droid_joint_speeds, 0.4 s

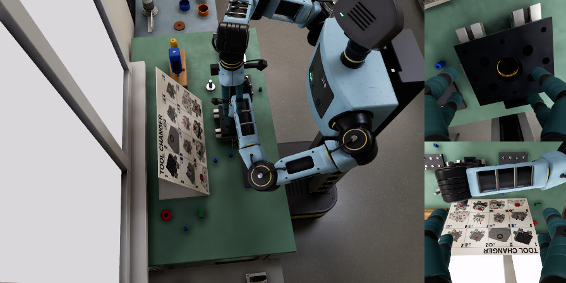R joints 115 -2 -71 66 108 -115 -14, 408 55 1284, 0 0 -100, 0 100 0, 112, tips 19 -66 131, 19 66 131, -19 66 131, -19 -66 131. L joints 62 12 -78 102 -116 101 -21, 370 -33 942, 0 0 -100, -27 -96 0, 86, tips 19 51 131, 19 -52 131, -19 -52 131, -19 52 131. Torso joints 756. Base. Camera 482 577 2106, -1 -41 -91, -100 8 -2

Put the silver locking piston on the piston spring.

[0.00, 0.00, 0.00, 0.00, 0.00, 0.00, 0.00, 0.00, 0.000, 0.000, 0.000, 0.000, 0.000, 0.000, 0.000, 0.000, 0.000, 0.000, 0.000, 0.000, -0.05, 0.63, 0.10, 0.58, 0.11, 0.00, -0.21, 0.55, 0.000, -0.037, 0.000, 0.000, 0.034, 0.000, 0.000, 0.034, 0.000, 0.000, -0.034, 0.000, 0.000, 0.000, 0.000, 0.000]
